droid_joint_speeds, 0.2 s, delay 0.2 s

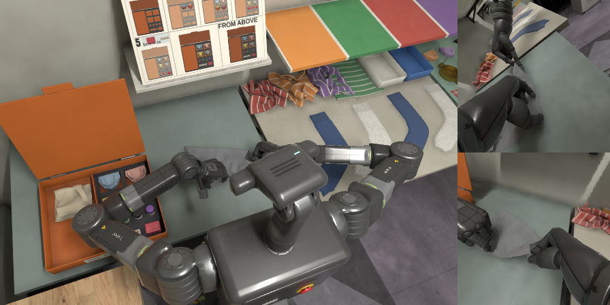R joints 61 70 -82 133 -143 41 -95, 383 -144 841, -4 50 -86, 100 9 0, 0, tips 14 42 126, 16 53 126, 6 45 63, -10 43 56, -22 42 51. L joints 63 38 -77 117 71 -57 -10, 359 11 816, 1 -3 -100, -11 99 -3, 25, tips 15 -19 124, 15 -75 125, 7 -44 74, -10 -40 66, -21 -39 60. Torso joints 250. Base. Camera -114 215 1901, 46 -23 -86, -34 -94 7

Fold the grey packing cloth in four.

[0.00, 0.00, 0.00, 0.00, 0.00, 0.00, 0.00, 0.99, 0.000, 0.000, 0.000, 0.000, 0.000, 0.000, 0.000, 0.000, 0.000, 0.000, 0.000, 0.000, 0.000, 0.000, 0.000, 0.00, 0.00, 0.00, 0.00, 0.00, 0.00, 0.00, 0.80, -0.002, -0.005, 0.000, 0.000, 0.007, 0.000, 0.000, 0.000, 0.000, 0.000, 0.000, 0.000, 0.000, 0.000, 0.000, 0.000, 0.000, 0.000, 0.00]
